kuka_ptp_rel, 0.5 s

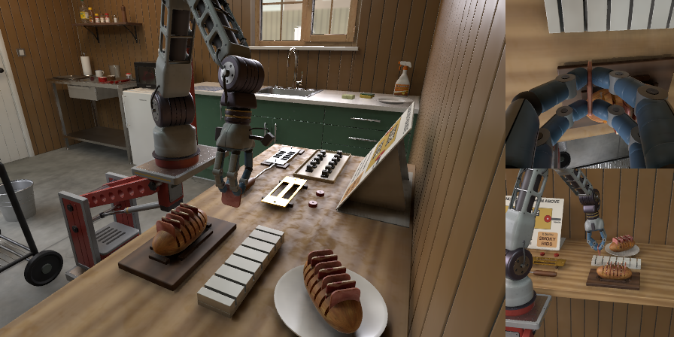R joints 30 20 115 -15 40 70, 695 -289 137, 0 -19 -98, 0 -98 19, 0, tips 18 -8 147, 18 8 146, -18 8 146, -18 -8 146. Torso joints 405. Camera 1030 -850 446, -42 83 -37, 89 45 1

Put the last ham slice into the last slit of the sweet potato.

PTP_REL {A1 8.03, A2 -1.10, A3 -0.32, A4 11.47, A5 5.03, A6 -16.31}
GRIP(0.4)
